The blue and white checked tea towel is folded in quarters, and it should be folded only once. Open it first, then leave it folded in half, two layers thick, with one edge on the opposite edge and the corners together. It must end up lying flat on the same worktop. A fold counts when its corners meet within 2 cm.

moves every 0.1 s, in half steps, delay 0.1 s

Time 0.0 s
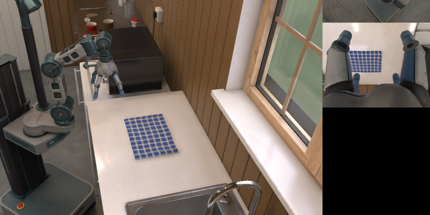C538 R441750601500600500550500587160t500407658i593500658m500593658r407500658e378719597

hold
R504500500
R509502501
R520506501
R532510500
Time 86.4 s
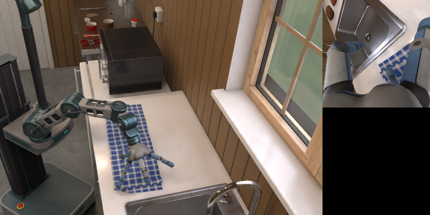C538 R495793490536574443492563577099t500441657i624500638m500559657r376500638e409744552

R433504515
R431504516
R431506516
R434508513
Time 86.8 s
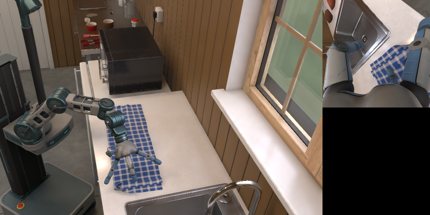C538 R481794494536574443492563577099t500441657i624500638m500559657r376500638e394738553

R443512509
R450518504
R461524498
R469528493
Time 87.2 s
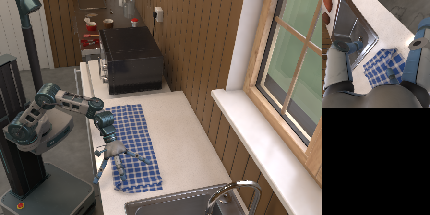C538 R469797495536574443492563577099t500441657i624500638m500559657r376500638e382733553

R478528487
R482524488
R491516493
hold
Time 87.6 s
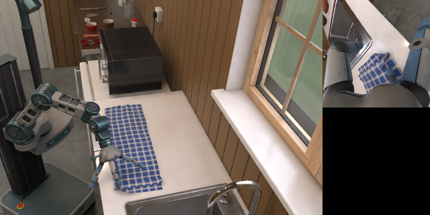C538 R465802493536574444491563577099t500441657i624500638m500559657r376500638e379733552

hold
hold
R502502493
R503504486
R505504479
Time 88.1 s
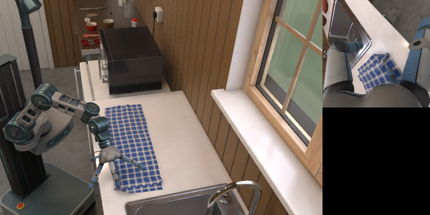C538 R465802493536574444491563577099t500441657i624500638m500559657r376500638e379733552

R508502476
R509500473
R511500472
R511498472e509516486
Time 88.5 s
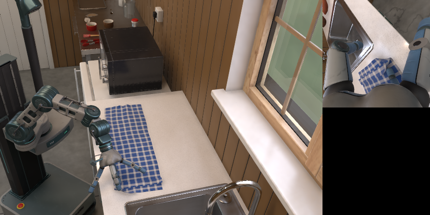C538 R466803488536575444491563578099t500441657i624500638m500559657r376500638e381735549

R512500472
R512500472
R518500474
R520498479
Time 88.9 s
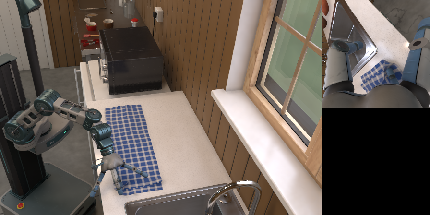C538 R469803481536575444491562578099t500441657i624500638m500559657r376500638e384738546

R519498484
R522500489
R526500494
R525500499
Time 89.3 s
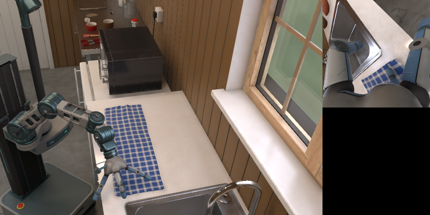C538 R473803478536575444491562578099t500441657i624500638m500559657r376500638e388740544

R522500502
R516500502
hold
hold
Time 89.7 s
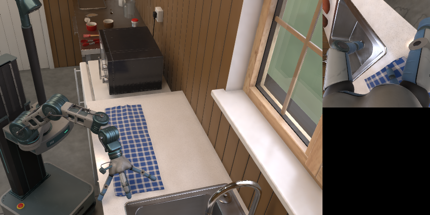C538 R478803478536575444491563578099t500441657i624500638m500559657r376500638e392742544

hold
hold
R500494500
R499488503
R499478513502504499500
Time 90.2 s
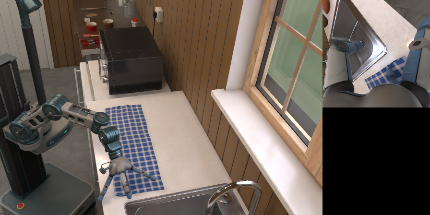C538 R478802478536574444491563577099t500441657i624500638m500559657r376500638e392741544

R497472525504506499500
R497466536506508500500
R494464539506512500500
R495464543506514500500
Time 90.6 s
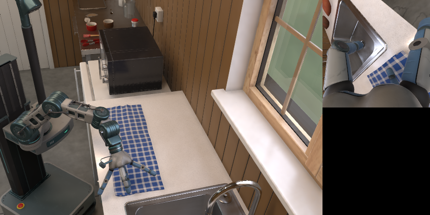C538 R477797482534576444495561579099t500441657i624500638m500559657r376500638e392739547

R495468549506514500500
R495476553508514499500
R494486560508516499500t500494500m500506500
R493494565511518500500t500482500m500518500e514500531
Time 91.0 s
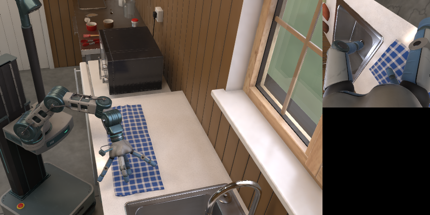C538 R476790492530578445504557582099t500441657i624500638m500559657r376500638e393736552

R493496569511520500500t500482500m500518500
R492500572511520500500
R492500578510522498500
R491500581512522498500
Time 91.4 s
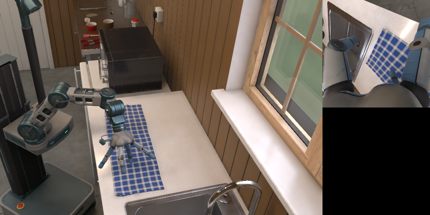C538 R474790507524582447516550585134t500423658i624500638m500576658r376500638e395735559

R492500585513522499500
R489500586513524499500m500501500
R490500590513526499500
R489500592514526499500
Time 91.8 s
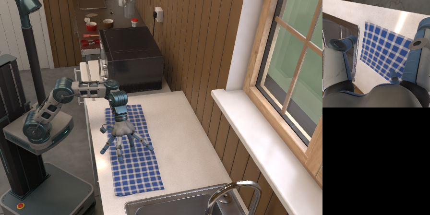C538 R472790525517586451531542585137t500422658i624500638m500578658r376500638e398733567

R489500592514526499500e520488541
R488502595514526499500e515480544
R488502597514526499500e514478546
R489502599515526501500e510480548
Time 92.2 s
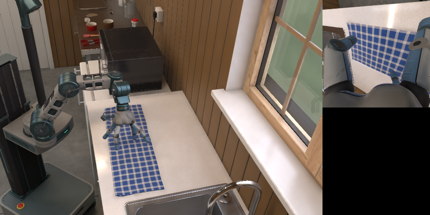C538 R470789544510590458548533582137t500422658i624500638m500578658r376500638e401731576

R488502597514526499500
R487500598514526499500e505484545
R488500597514526499500e501482547
R488500597514526499500
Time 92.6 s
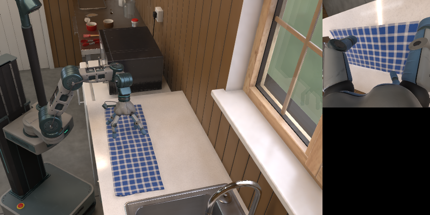C538 R467790565505594466563524574137t500422658i624500638m500578658r376500638e403727585

R488500595514526499500e497492537
R488500591516526498500
R489500592514524499500
R489500588514522499500
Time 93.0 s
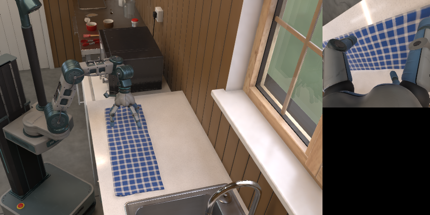C538 R465790586501597475577515562137t500422658i624500638m500578658r376500638e402725593

R489502588514522497500
R489506582514522497500
R488512580514522499500
R489518577514520499500
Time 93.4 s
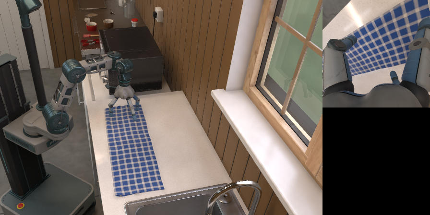C538 R462791605499599484587508549137t500422658i624500638m500578658r376500638e403727597

R490522575512520498500
R493524569512518498500
R493528565512518498500e502550516
R493530559512516498500
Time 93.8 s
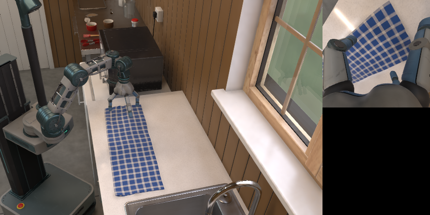C538 R460795621499600492593504536137t500422658i624500638m500578658r376500638e404735601

R491530555510514498500
R494530550508510499500e498546518
R494530545506506498500
R494526539504504499500
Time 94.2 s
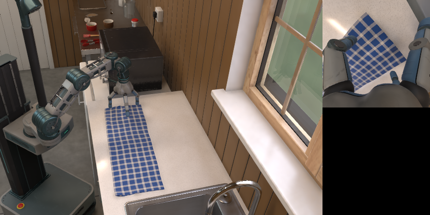C538 R459802633499600499597501525137t500422658i624500638m500578658r376500638e404745605

R497524536
R499522526
R498518516
R498510507
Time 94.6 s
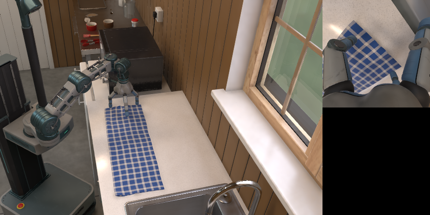C538 R458807641500600500597500524137t500422658i624500638m500578658r376500638e405752610

R501506502
R500504500
hold
hold
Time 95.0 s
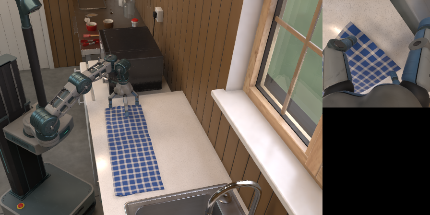C538 R458809642500600500597500524137t500422658i624500638m500578658r376500638e405753610

hold
R500502500
R501506502
R503512501
R503514501
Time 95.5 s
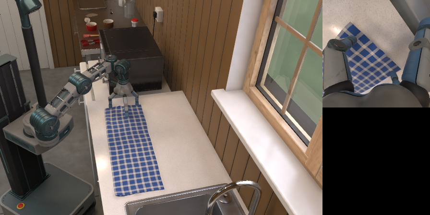C538 R458809642500600500597500524137t500422658i624500638m500578658r376500638e405753611

R502512499
R500508500
R500504500
hold
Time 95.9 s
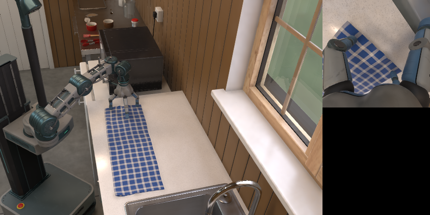C538 R458812642500600500597500524137t500422658i624500638m500578658r376500638e405756611

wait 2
R500502500
hold
R500504500
hold
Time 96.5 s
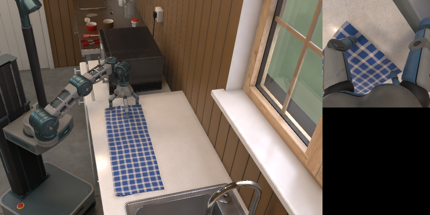C538 R458812642500600500597500524137t500422658i624500638m500578658r376500638e405756611

R500504500
hold
hold
hold
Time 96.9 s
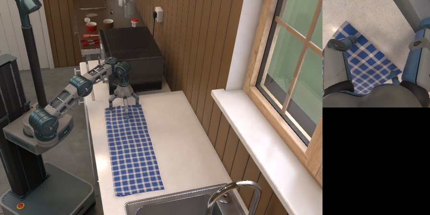C538 R458813642500600500597500524137t500422657i624500638m500578658r376500638e405757611

R500502500t500493500m500507500
Rt500482499m500518499
Rt500481499m500520498
R501504502t500486498m500517497
Rt500494498m500510497
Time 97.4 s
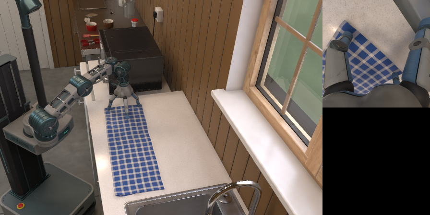C538 R458813642500600500597500524160t500403657i624500638m500595657r376500638e405757611

hold
Rt500501500m500501500
R499500503t500502501m500498501
R498502505t500503501m500496501
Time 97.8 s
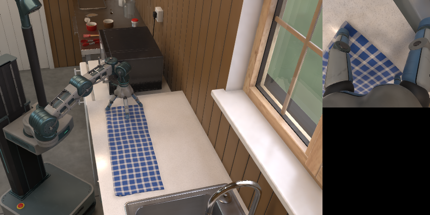C538 R458813643500600500597500524160t500401656i624500638m500601655r376500638e406757611

R497502508t500504501m500495501
R497502510t500505501m500494501
R497502510t500505501m500494501
R497502510t500504501m500495501
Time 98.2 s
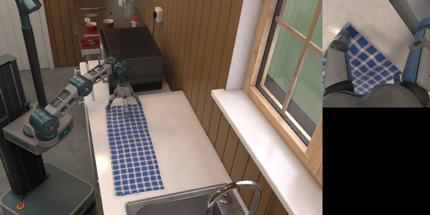C538 R458813644500600500597500524160t500405656i624500638m500596656r376500638e406757612

R497504508t500504502m500495502
R498504507
Rm500496502
hold
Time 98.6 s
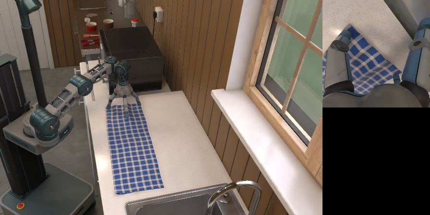C538 R457813646500600500597500524160t500406657i624500638m500594657r376500638e406757613

Rt500503501
Rm500497502
hold
R500500500m500496502
R500492500m500496502
R501484502
R501474502t500500501m500498501
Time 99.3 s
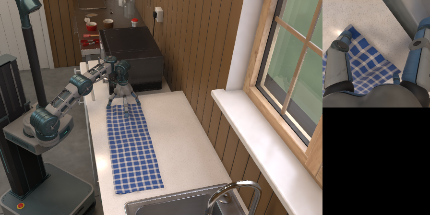C538 R457813646500600500597500524160t500408658i624500638m500592658r376500638e405757613

R501468497t500511499m500490499
R500470496t500510499
R503478490t500509499
R504486488t500510499m500491499
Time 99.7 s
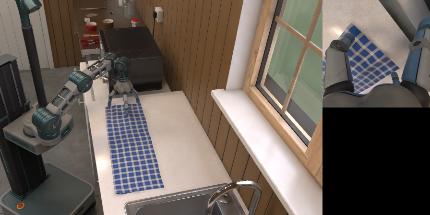C538 R458807645500600500597500524147t500417658i624500638m500583659r376500638e405751612

R504492488t500512500m500490500
R502500495t500511500m500489500
Rt500512500m500489500
R500502500t500505500m500490500
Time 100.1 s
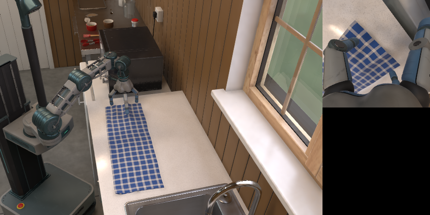C538 R458805643500600500597500524124t500430658i624500638m500573658r376500638e405749611

Rt500505500m500496500
Rm500496500
Rm500498500
Rt500505500i498500501m500492500r501500501
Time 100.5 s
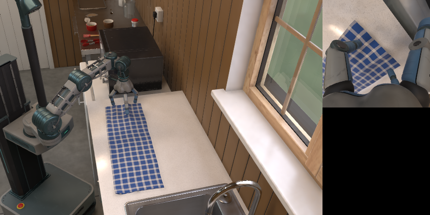C538 R458805643500600500597500524108t500437658i624500638m500564658r376500638e405749611

Rt500502500i500500499m500498500r499500500
R499502498t500499500i501500499
R500506494t500498500
R500510489
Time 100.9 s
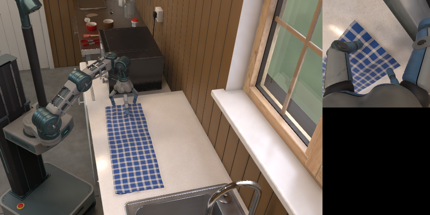C538 R458806643500600500597500524103t500439658i624500638m500561658r376500638e405749611

R502514489
R502518489
R500522489
R499522492
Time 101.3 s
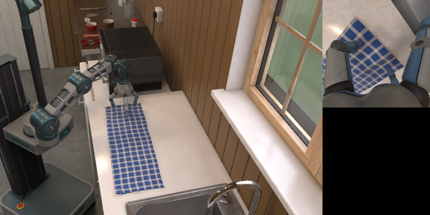C538 R458810641500600500597500524104t500438658i625500637m500562658r376500638e405754610

R499520496
R499516498
R499510498
hold
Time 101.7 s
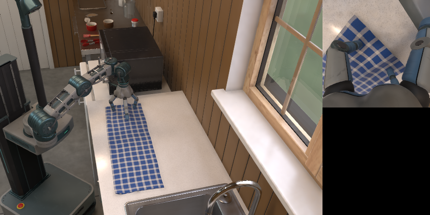C538 R458813640500600500597500524104t500438658i625500638m500562658r376500638e405757609

R502502499
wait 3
R500504500m500501499
hold
R500506500
hold
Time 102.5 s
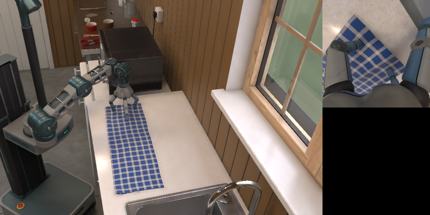C538 R458813640500600500597500524105t500438657i625500638m500562657r376500638e405757609

hold
hold
hold
R500506500m500501501
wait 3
R500500500
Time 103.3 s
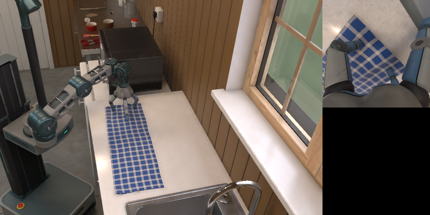C538 R458813640500600500597500524105t500438657i625500638m500562657r376500638e405757609

hold
hold
hold
hold
R500502500t500488500m500512500
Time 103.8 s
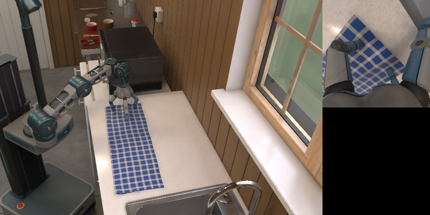C538 R458813640500600500597500524105t500438658i625500638m500562658r376500638e405757609

R502506499t500472499m500528499
R502508499t500462496m500535498
Rt500466494m500533495
Rm500526492
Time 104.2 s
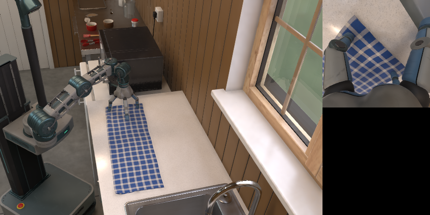C538 R458813640500600500597499524160t500400655i625500638m500595657r376500638e405758609

Rt500501501
Rt500510504m500504497
Rt500510504m500492504
R500498500t500506502m500488506e495498493
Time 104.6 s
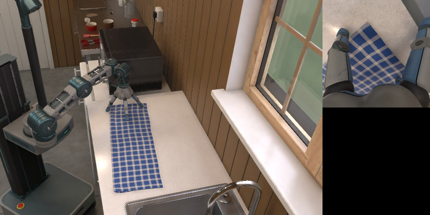C538 R458814640500600500597500524160t500402656i625500638m500606652r376500638e405758609

R500492500t500504501m500489505
R497482499t500503501m500492503
R498470501
R500460500t500499500
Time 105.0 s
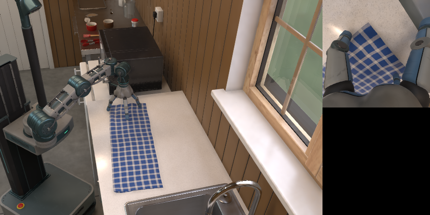C538 R458810640500600500597500524160t500407658i625500638m500593657r376500638e404754608

R499452498t500499500
R498458501m500501500
R498476501
R500494500
